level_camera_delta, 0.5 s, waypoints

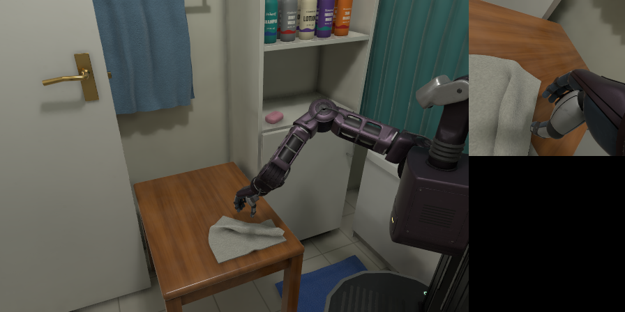R 25 729 905, 3 100 -1, -76 3 65, 42, tips 12 12 104, 18 66 106, 3 67 105, -10 66 102, -23 69 91. Camera 1299, -1 49 87, 100 2 0

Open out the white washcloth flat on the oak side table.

R429521536499477500501t500500500i500500500m500500500r500500500l500500500
